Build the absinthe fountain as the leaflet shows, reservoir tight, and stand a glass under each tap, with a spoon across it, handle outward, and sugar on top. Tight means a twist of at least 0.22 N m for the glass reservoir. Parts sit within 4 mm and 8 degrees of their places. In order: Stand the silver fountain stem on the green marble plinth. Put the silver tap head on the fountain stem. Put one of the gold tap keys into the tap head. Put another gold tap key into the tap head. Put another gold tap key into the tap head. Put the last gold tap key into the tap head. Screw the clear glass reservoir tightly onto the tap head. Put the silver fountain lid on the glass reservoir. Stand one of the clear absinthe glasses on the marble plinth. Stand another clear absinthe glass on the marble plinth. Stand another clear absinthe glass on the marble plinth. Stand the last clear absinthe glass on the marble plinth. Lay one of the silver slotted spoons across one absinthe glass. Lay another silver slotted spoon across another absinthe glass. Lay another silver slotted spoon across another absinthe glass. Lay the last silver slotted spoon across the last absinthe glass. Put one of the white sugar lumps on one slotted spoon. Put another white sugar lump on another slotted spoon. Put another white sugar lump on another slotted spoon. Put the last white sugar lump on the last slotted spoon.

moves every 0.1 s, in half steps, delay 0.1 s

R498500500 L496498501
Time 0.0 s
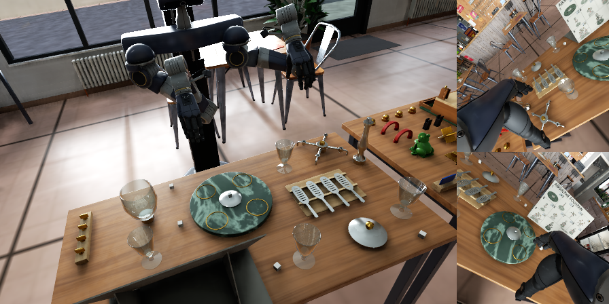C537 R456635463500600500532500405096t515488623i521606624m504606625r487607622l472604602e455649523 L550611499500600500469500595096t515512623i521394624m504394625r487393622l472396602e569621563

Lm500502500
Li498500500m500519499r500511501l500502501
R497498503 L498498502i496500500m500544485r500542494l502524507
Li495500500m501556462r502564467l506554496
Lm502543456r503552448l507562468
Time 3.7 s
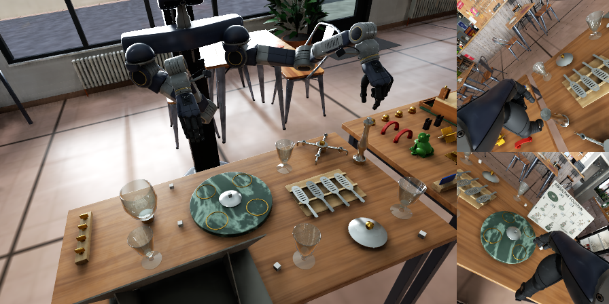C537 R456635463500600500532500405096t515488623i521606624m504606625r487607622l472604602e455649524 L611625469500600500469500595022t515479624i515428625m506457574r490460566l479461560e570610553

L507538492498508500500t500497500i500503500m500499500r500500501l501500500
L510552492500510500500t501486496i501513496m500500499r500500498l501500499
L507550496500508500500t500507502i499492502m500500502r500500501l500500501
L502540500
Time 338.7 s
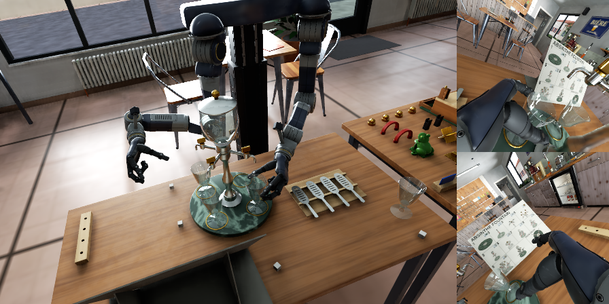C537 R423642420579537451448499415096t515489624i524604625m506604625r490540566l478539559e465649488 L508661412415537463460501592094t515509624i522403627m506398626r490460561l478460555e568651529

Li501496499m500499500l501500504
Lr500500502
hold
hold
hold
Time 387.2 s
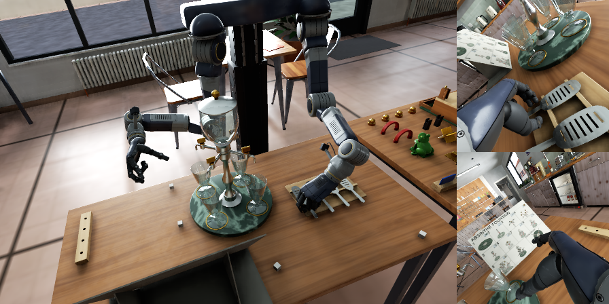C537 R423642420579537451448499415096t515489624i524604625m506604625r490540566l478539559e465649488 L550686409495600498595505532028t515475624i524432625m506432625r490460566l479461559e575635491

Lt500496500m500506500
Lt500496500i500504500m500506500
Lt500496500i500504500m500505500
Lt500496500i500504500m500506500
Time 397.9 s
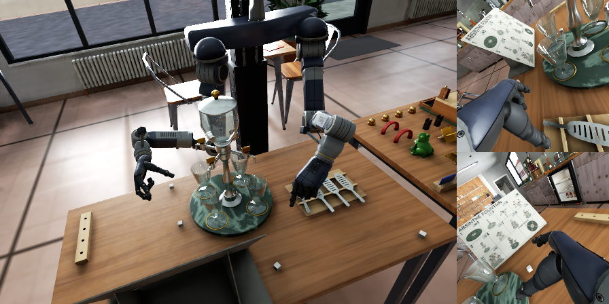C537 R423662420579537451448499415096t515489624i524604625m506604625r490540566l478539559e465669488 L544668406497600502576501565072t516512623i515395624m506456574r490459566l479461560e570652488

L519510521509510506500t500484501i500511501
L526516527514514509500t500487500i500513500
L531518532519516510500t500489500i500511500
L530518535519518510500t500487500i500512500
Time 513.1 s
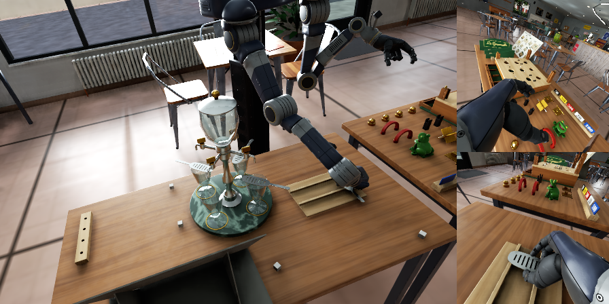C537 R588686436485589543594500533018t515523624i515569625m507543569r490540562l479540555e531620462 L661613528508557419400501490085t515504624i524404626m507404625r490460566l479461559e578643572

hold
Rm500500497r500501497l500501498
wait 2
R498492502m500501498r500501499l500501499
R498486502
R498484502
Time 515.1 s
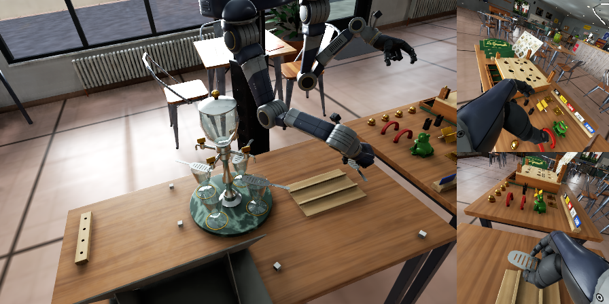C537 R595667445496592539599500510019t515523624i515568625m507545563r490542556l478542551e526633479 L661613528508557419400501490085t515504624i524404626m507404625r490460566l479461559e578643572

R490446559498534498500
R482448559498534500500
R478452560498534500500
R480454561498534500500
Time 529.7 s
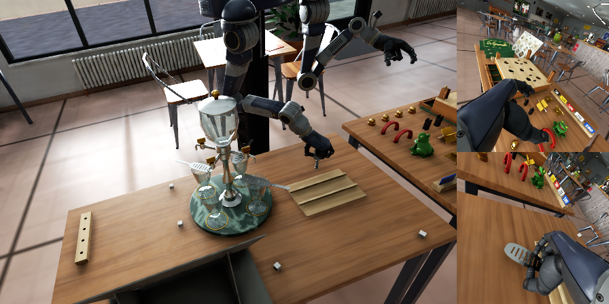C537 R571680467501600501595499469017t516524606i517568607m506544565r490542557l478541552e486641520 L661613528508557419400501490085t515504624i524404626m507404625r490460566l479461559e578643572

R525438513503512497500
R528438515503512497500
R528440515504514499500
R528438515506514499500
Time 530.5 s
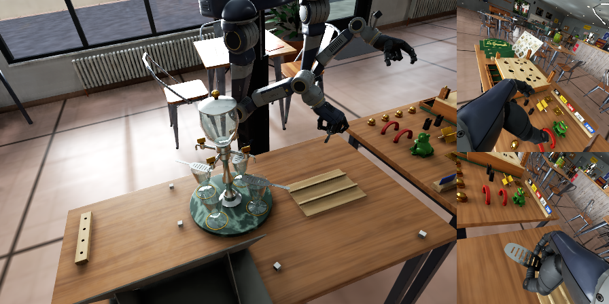C537 R583654472505600507587499450017t516524606i517568608m506544565r490542557l478541552e498643510 L661613528508557419400501490085t515504624i524404626m507404625r490460566l479461559e578643572

R526448515504512499500
R519460510503508497500
R510474508502506500500
R503488505
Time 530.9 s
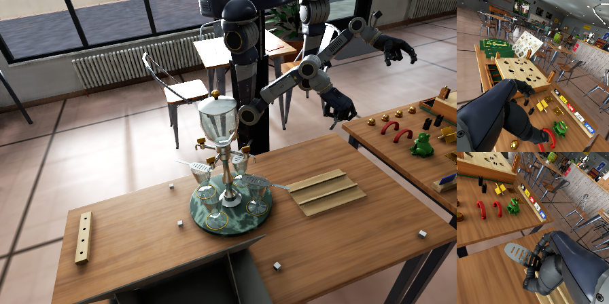C537 R589643475507599509582499443017t516524606i517568608m506544565r490542557l478541552e508643504 L661613528508557419400500490085t515504624i524404626m507404625r490460566l479461559e578643572

hold
hold
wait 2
R498500498
hold
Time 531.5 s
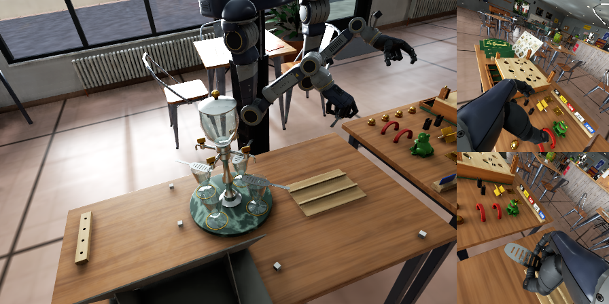C537 R589641476507599510581500442017t516524606i517568608m506544565r490542557l478541552e510643503 L661613528508557419400501490085t515504624i524404626m507404625r490460566l479461559e578643572

hold
hold
B499498499
B494492498
B487484496
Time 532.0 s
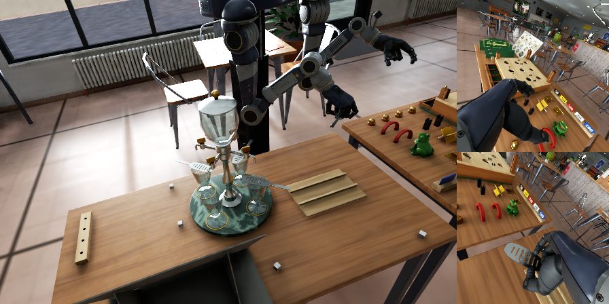C537 R589641475507599510581500442017t516524606i517568608m506544565r490542557l478541552e509643503 L661613528508557419400500490085t515504624i524404626m507404625r490460566l479461559e578643572

B480476494
B475469492
B469462490
R498500498500500498500 B465456489
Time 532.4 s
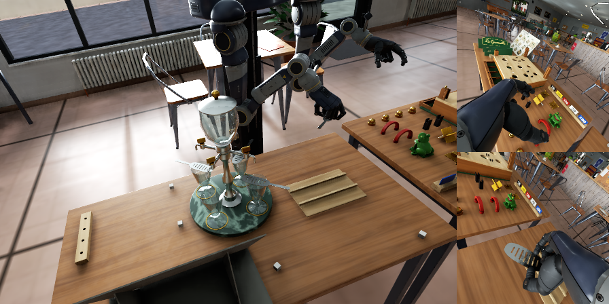C537 R575641474507599509580500440017t516524606i517568608m506544565r490542557l478541552e496643503 L648613525507557418400500492085t515504624i524404626m507404625r490460566l479461559e566643571

B462452488
B460450487
B458449487
R498498502 B458448487
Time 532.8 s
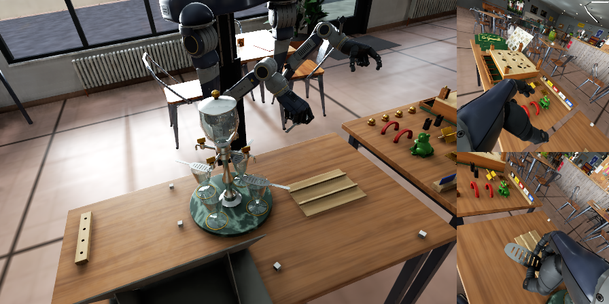C537 R546642471508599509578500438017t516524606i517568608m506544565r490542557l478541552e468643504 L620613520504557418400500496085t515504624i524404626m507404625r490460566l479461559e540643569

B459449487
B461452487
B464456488
B468461490
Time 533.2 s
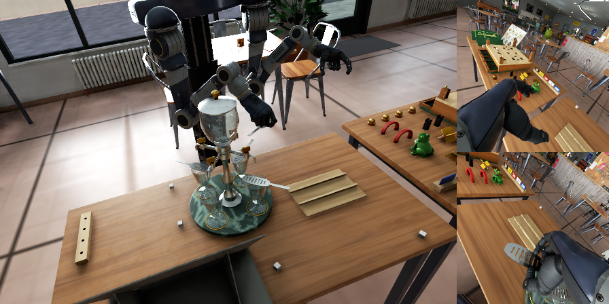C537 R514641471508599509576499435017t516524606i517568608m506544565r490542557l478541552e437643506 L590613516501557418400501500085t515504624i524404626m507404625r490460566l479461559e512643568

B473468492
B480475494
B486482495
B493490497
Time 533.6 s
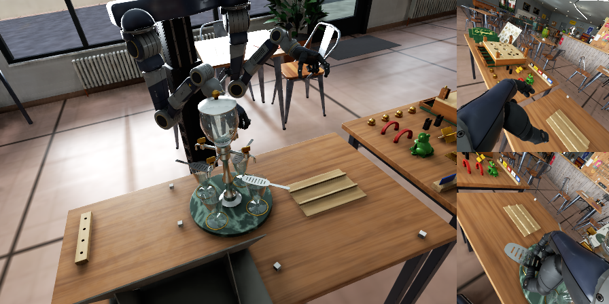C537 R492641471509599508574499433017t516524606i517568608m506544565r490542557l478541552e417643508 L569613514499557418400501502085t515504624i524404626m507404625r490460566l479461559e494643568

hold
hold
hold
hold
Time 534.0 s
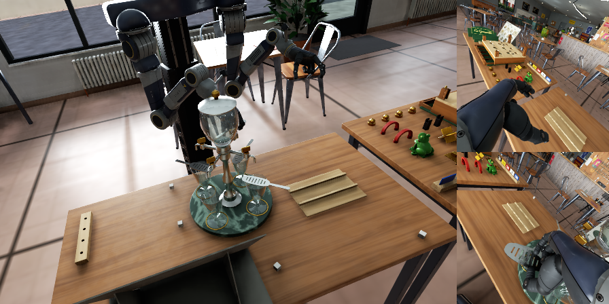C537 R489641470509599508574499432017t516524606i517568608m506544565r490542557l478541552e414643508 L567613514498558418400501503085t515504624i524404626m507404625r490460566l479461559e491643568

hold
R485498497500504500500
R474500491500508500500
R453500483502514498500
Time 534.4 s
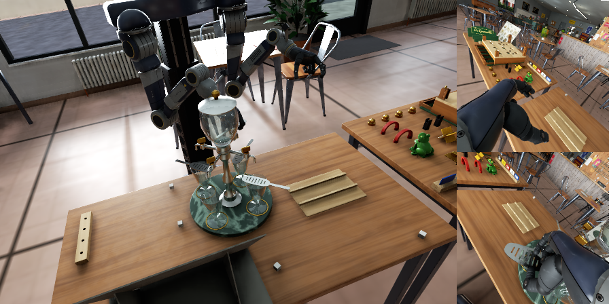C537 R489641470508599508573500431017t516524606i517568608m506544565r490542557l478541552e413643508 L567613514498557418400501503085t515504624i524404626m507404625r490460566l479461559e491643568

R436498477501520496500
R421500474502524498500
R415500475502526498500
R415500473502526498500
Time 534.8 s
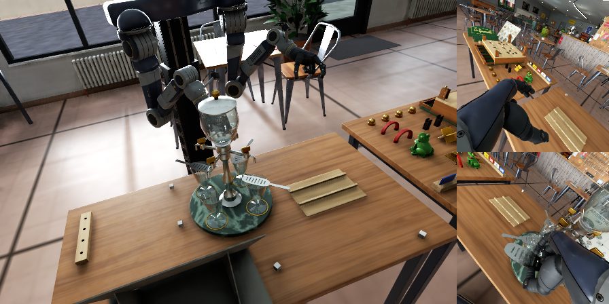C537 R476642466512599508563499422017t516524606i517568608m506544565r490542557l478541552e406643514 L567613514498557418400500503085t515504624i524404626m507404625r490460566l479461559e491643568

R415500473502526498500
R413500474502526498500
R413500476502526498500
R415500475500526498500
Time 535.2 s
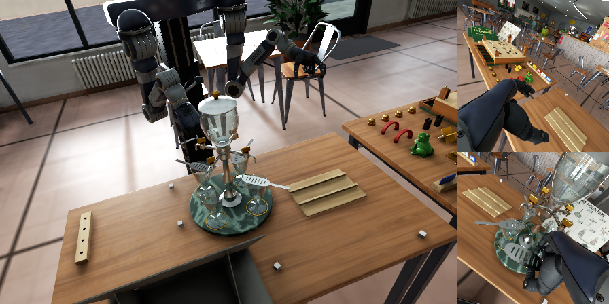C537 R458642460515599507546499411017t516524606i517568608m506544565r490542557l478541552e399642523 L567613514498557418400501503085t515504624i524404626m507404625r490460566l479461559e491643568

R417500475500526498500
R417502475502524498500
R418504470502522498500
R424502461502514500500
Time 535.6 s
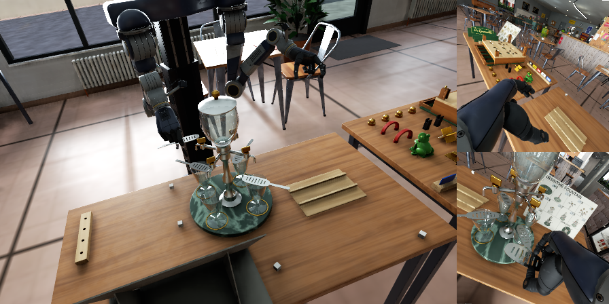C537 R440642454519598504528499404017t516524606i517568607m506544565r490542557l478541552e397641531 L567613514498557418400501503085t515504624i524404626m507404625r490460566l479461559e491643568

R433502453t500501500i501495498
R445504442500494500500
R455508432498486500500
R468506427498480502500
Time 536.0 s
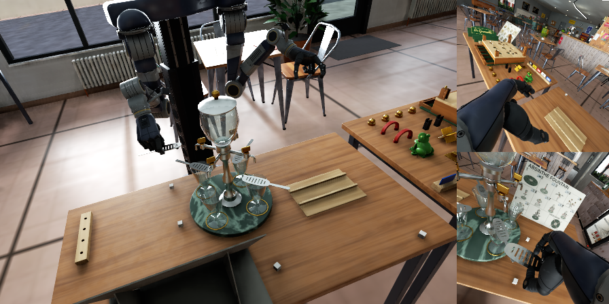C537 R425643444520598505524500403017t516524607i517568607m506544565r490542557l478541552e405643524 L567613514498557418400501503085t515504624i524404626m507404625r490460566l479461559e491643568

R480504427498476502500
R499504429498476502500
R514506434498476502500
R533506436500474502500
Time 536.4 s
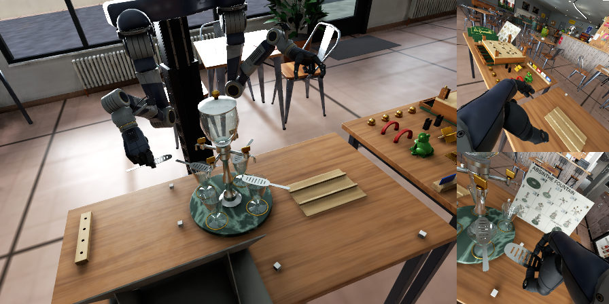C537 R421644427518598507540499408017t516524607i517567607m506544565r490542557l478541552e413643504 L567613514498558418400501503085t515504624i524404626m507404625r490460566l479461559e491643568

R548506437500474500500
R558506438500474500500
R563506440500474498500
R565506441502474498500
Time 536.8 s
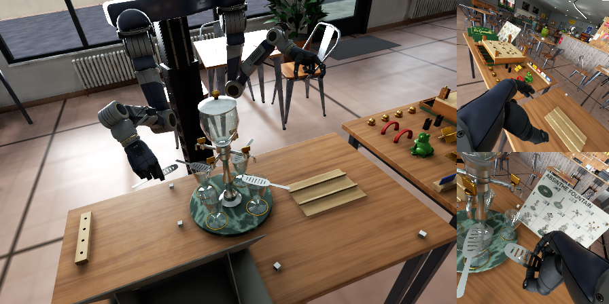C537 R428646415516598511555500417017t517524607i517567607m506544565r490542557l478541552e417638489 L567613514498557418400501503085t515504624i524404626m507404625r490460566l479461559e491643568

R568504443502472498500
R568504447503472497500
R569504449503472497500
R567504451503472495500
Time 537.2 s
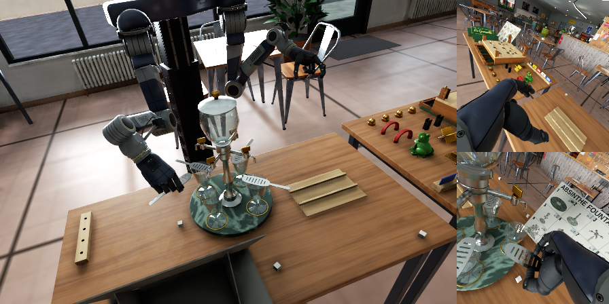C537 R445648400514598517574502432017t517524607i517567607m506544565r490542557l478541552e421631475 L567613514498558418400501503085t515504624i524404626m507404625r490460566l479461559e491643568

R566504453503472495500
R561508462503476497500
R554510474502480498500
R541512491500486498500
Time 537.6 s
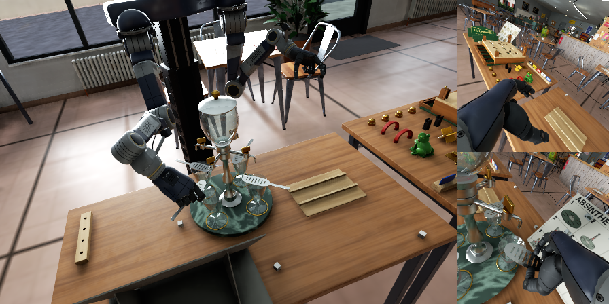C537 R459649390511596524586502449017t517524607i517567607m506544565r490542557l478541552e424620462 L567613514498558418400501503085t515504624i524404626m507404625r490460566l479461559e491643568

R530512506500492498500
R517510513
R508506510
R503502505500500498500
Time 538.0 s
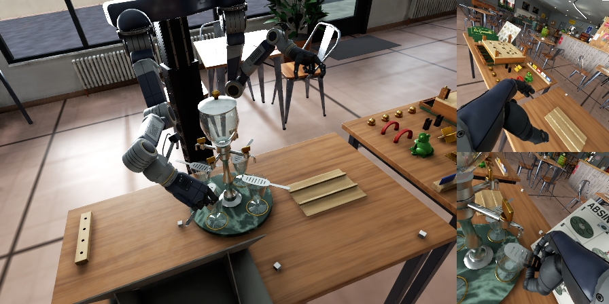C537 R466652390510596525590502456017t517524607i517567607m506544565r490542557l478541552e426617460 L567613514498557418400501503085t515504624i524404626m507404625r490460566l479461559e491643568

hold
hold
hold
hold
R499498504
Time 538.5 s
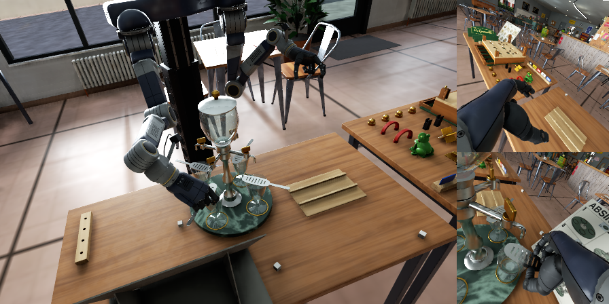C537 R466652390511596525590501456017t517524607i517567607m506544565r490542557l478541552e426618461 L567613514498558418400501503085t515504624i524404626m507404625r490460566l479461559e491643568

hold
R501498504
hold
hold
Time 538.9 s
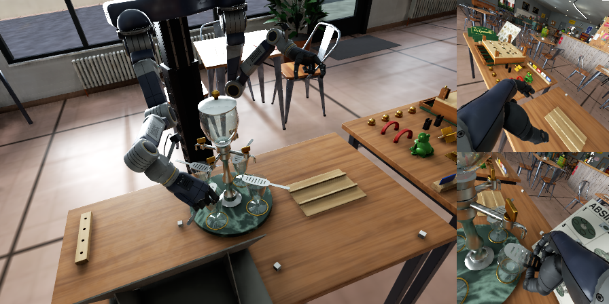C537 R466652391511596525590501456017t517524607i517567607m506544565r490542557l478541552e426618461 L567613514498557418400501503085t515504624i524404626m507404625r490460566l479461559e491643568

hold
R499500504t499502498i500497499
R502502508498500502500
R504506511499498504500
R507510515499498504500
R508512517499500504500
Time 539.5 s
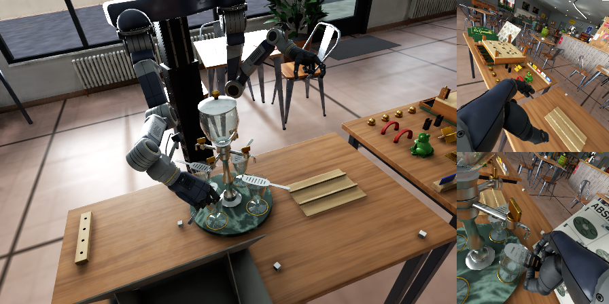C537 R467653392510596525590502457017t516524607i517568607m506544565r490542557l478541552e427619462 L567613514498557418400501503085t515504624i524404626m507404625r490460566l479461559e491643568

R506512517499500506500
R503510514499498504500
R502504510
hold
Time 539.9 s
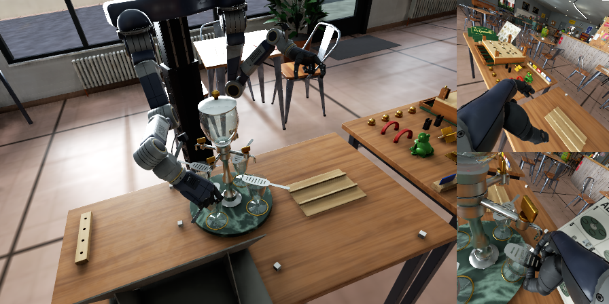C537 R468656395506597524590505457017t516524607i517568607m506544565r490542557l478541552e427621464 L567613514498557418400501503085t515504624i524404626m507404625r490460566l479461559e491643568

hold
hold
R500500500
hold
R500498500
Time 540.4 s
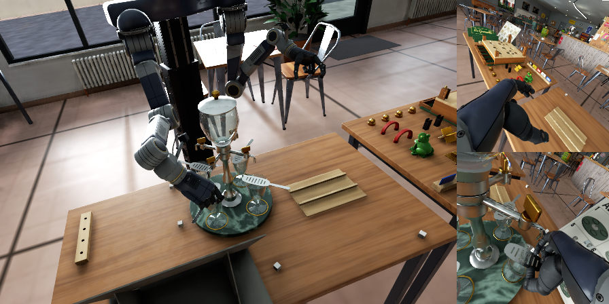C537 R469657395506597524590505457017t516524607i517568607m506544565r490542557l478541552e427621465 L567613514498557418400501503085t515504624i524404626m507404625r490460566l479461559e491643568

hold
R500498502
hold
Rt500501499
Ri500499500
Rt500499500i500501500
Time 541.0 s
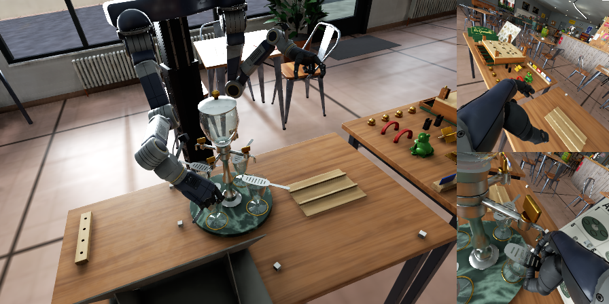C537 R469657395506597524590505457017t516524607i517568607m506544565r490542557l478541552e427621465 L567613514498557418400501503085t515504624i524404626m507404625r490460566l479461559e491643568

Rt500498500i500502500
Rt499496501i499504500
Rt499495500i499506500m500500502r500499501l500499501
Rt500497500m500499505r500499502l500499504
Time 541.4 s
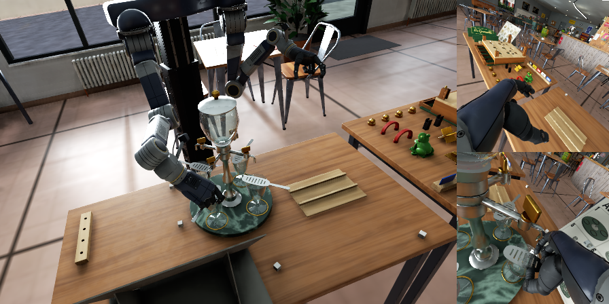C537 R469657395506597524590505457021t516521607i517571608m506544565r490542557l478541552e427621465 L567613514498557418400501503085t515504624i524404626m507404625r490460566l479461559e491643568

Rm500500506r500498506
Rm500500506r500499506
Rm500500505l500500502
Rr500500503
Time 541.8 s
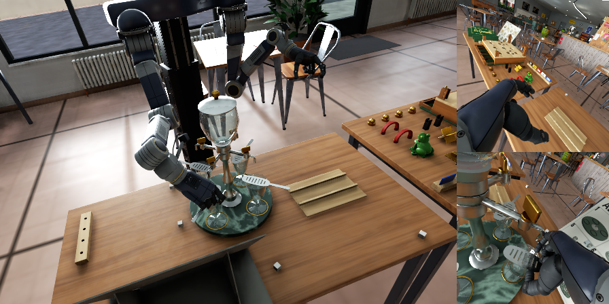C537 R469657395506597524590505457025t516519607i516574608m506544572r490540563l478540556e427621465 L567613514498557418400501503085t515504624i524404626m507404625r490460566l479461559e491643568

Rl500500502
Rr500500502
Rl501499502
Rl501499502
Rl500499501
R498494498l500500501
R497488495500502500500
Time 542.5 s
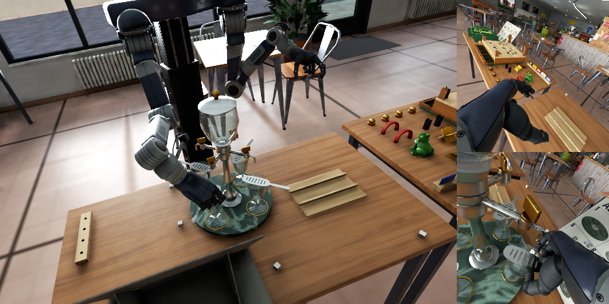C537 R469657395506597524590505457025t516519607i516574608m506543574r490540566l479539559e427621465 L567613514498557418400501503085t515504624i524404626m507404625r490460566l479461559e491643568

R491480488502506498500
R486474481503508493500
R479472478504514491500
R473478479506518489500
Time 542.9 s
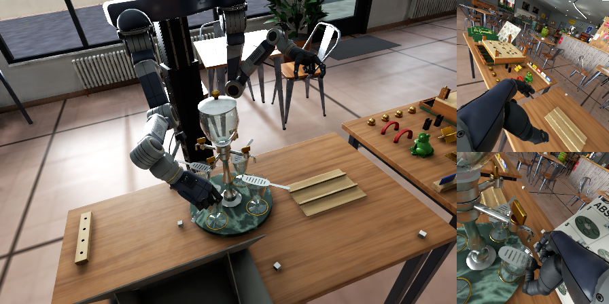C537 R467653392509597525589503454025t516519607i516574608m506543574r490540566l479539560e427619462 L567613514498557418400501503085t515504624i524404626m507404625r490460566l479461559e491643568

R465484487506522489500
R460492496506526491500
R456498503506528491500
R455502510506528491500
